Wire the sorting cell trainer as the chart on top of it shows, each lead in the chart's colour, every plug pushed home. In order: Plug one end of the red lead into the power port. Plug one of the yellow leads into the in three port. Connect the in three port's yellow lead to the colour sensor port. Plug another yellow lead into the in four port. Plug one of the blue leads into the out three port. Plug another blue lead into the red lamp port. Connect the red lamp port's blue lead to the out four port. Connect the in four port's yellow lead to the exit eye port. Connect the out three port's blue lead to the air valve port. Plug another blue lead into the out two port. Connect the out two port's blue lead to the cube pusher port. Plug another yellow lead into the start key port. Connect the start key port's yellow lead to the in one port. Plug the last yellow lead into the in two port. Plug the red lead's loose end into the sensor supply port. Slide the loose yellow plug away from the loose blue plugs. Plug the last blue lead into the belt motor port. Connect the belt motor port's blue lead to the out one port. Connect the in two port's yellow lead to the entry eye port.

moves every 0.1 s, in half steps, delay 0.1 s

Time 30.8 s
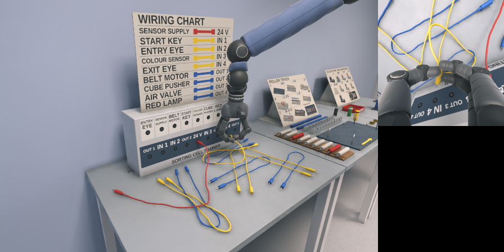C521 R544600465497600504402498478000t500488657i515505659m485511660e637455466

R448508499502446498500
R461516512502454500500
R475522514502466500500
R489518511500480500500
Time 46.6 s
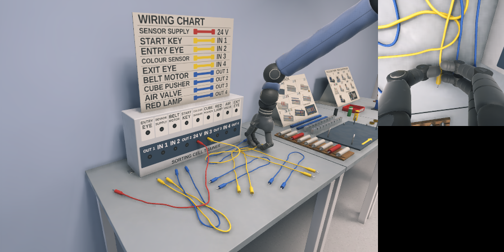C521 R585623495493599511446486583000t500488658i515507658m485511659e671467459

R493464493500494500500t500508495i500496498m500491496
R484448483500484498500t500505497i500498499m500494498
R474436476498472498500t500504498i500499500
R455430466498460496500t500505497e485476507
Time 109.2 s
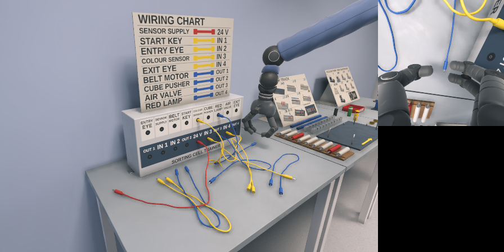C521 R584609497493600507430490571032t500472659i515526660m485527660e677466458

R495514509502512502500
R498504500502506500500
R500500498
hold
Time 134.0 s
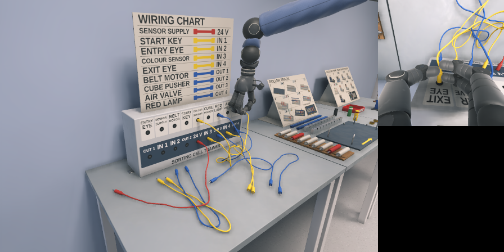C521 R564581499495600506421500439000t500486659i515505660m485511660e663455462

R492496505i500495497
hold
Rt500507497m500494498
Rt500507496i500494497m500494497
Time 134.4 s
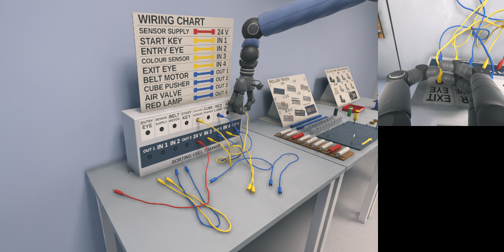C521 R563581500495600506421500439000t500486659i515505660m485511660e663455462

Rt500508496m500493497
Rt500508495i500494496
Rt500509495i500493496
Rm500492497
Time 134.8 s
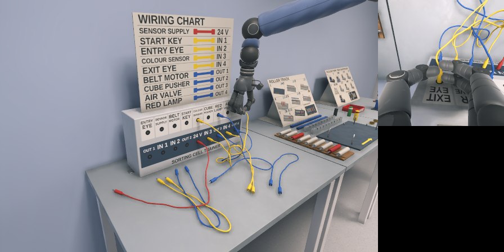C521 R563581500495600506421500439000t500486659i515505660m485511660e663455462

hold
Rt500510494i500492495m500491496
hold
hold
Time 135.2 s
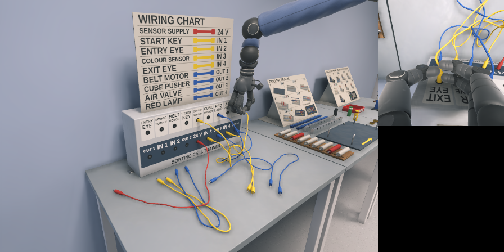C521 R563581500495600506421500439000t500486659i515504660m485511660e663455462

Rt500512493i500491495m500490495
hold
hold
Rt500513492i500490494m500489495
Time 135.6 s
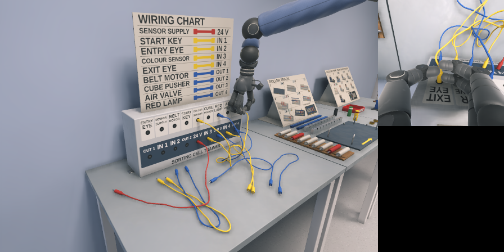C521 R563581500495600506421500439000t500487659i515504660m485511660e663455462

hold
hold
Rt500514491i500489493m500488494
hold
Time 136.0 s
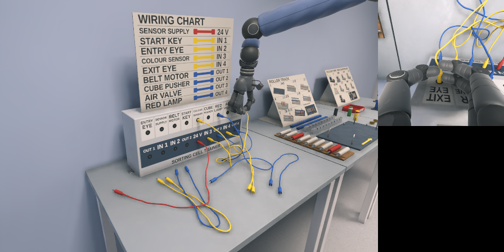C521 R563581500495600506421500439000t500487659i515504660m485511660e663455462

Rt500515491
Rt500510493i500495495m500492495
R494494503t500502498i500506499m500500499
R496496502t500495500i500513500m500506500
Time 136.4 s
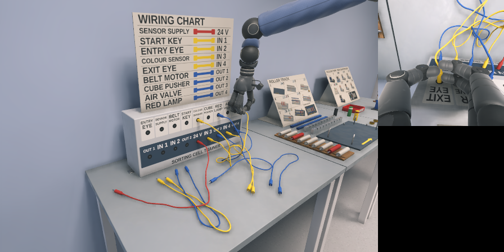C521 R563581500495600506421500439000t500487659i515504660m485511660e664455462

R496494500t500494500i500513500m500507500
R498492496t500494501i500511501m500506501
R501488492i500505501m500503501
R499478486500496500500t500499500i500501500
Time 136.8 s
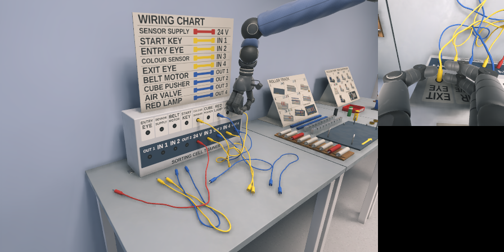C521 R563580500495600506421500439014t500481659i515518660m485518660e664455462

R492468479500490500500i500499500m500499500e494486503
R480464462500478498500t500501500m500499500
R469466443500466498500t500496500i500503500m500504500
R457476420498452498500t500492500i500509500m500509500
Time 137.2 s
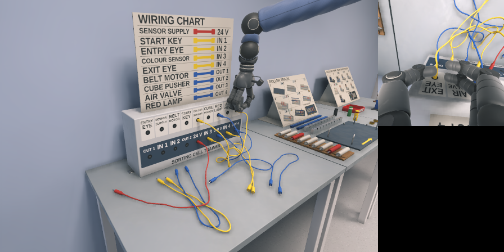C521 R560575494495600506429500430015t500481659i515518660m485517660e663452463

R451486406498444498500t500492500
R447496398498440496500i500506500e457500508
R444504395498440496500e447500509
R444510395498440496500e437500510
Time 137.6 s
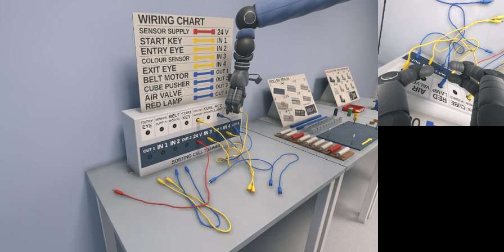C521 R550573475495600503462501407031t500473659i515526660m485526660e655451464

R444514397498438498500e434506508
R444522397498438498500e426512507
R447530400498440498500e422514505
R449540404500440498500
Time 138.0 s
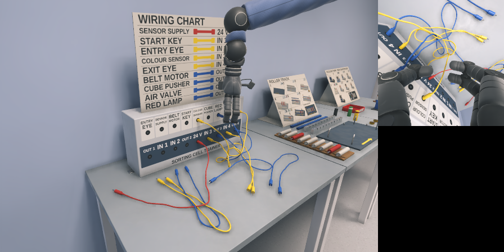C521 R538577453496600500506500400032t500472659i515527660m485526660e639452466

R454548410500440498500
R458562415500438496500
R463574427500440498500e419536493
R468584441500442498500e425538491
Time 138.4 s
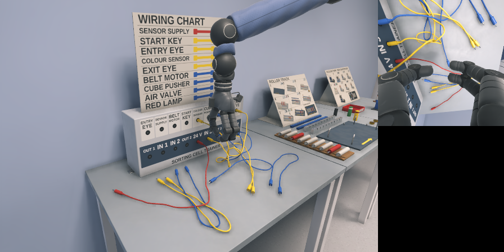C521 R529589435499600499549499413032t500472659i515527660m485526660e621459465

R475588450502446500500e433544488
R483578465502456500500
R490566475500466500500
R493542487500480502500
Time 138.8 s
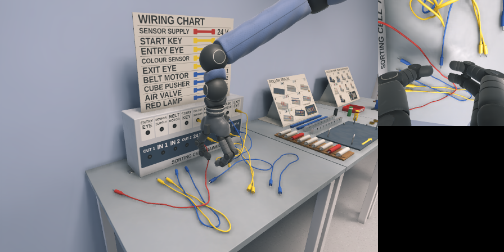C521 R524607426501600500577499436032t500472659i515527660m485526660e608467462

R499522492502492502500
R502508498502498502500
hold
R500498498500500500500
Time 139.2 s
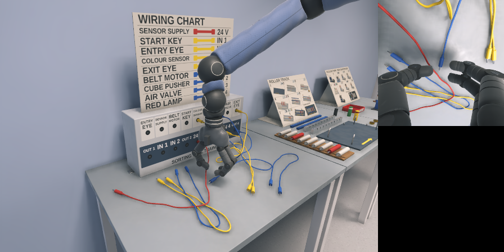C521 R523612425501600500581500441032t500472659i515527660m485526660e607469462

hold
hold
hold
R506506501500504500500t500506500i500495500m500495500
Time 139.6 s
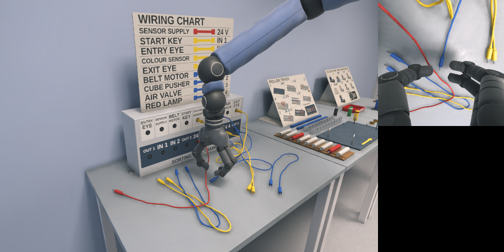C521 R523612425501600500581499441032t500472659i515527660m485526660e607469462

R513514507500510500500
R519524512500516502500i500495500m500495500
R519528514500518502500t500503500i500495500m500495500
R515530511500516502500t500502500i500495500m500495500
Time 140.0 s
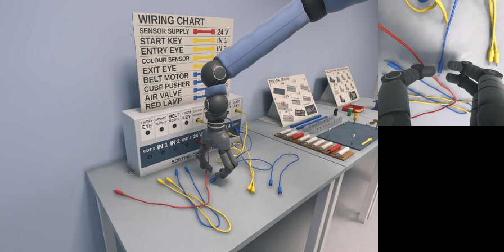C521 R527617428500600500575500434021t500478659i515521660m485521660e611472462

R511528505500510500500t500502500
R506522501t500499500i500499500m500499500
R502516498t500501499i500498499m500498499e498508498
R500512496t500502500i500499500m500499500e496506498
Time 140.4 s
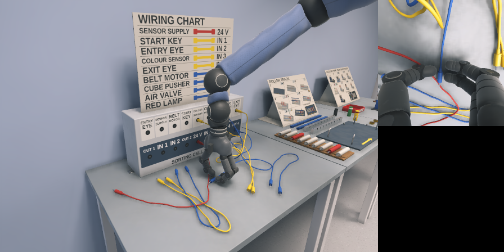C521 R528623429500600499572499430017t500479659i515518660m485518660e611475462

R500508498t500502499i500498499m500498499e496506498
Rt500504498i500497499m500497499
Rt500501500i500501500m500501500
Rt500504501i500497501m500497501
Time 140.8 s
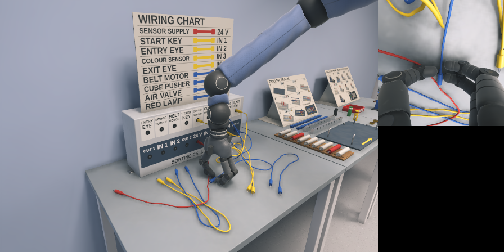C521 R528624429500600500572500430012t500481657i515516659m485515659e611475461

R502500496t500504501i500496501m500496501
Rt500504501
Rt500504500i500495500m500495500
R500502498t500504500i500495500m500495500
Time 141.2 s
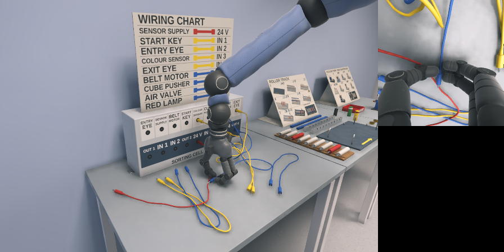C521 R528624429500600500572500430004t500485658i515512660m485512660e611475461

Rt500499500i500495500m500501500
Ri500495500
Ri500495500
Ri500495500
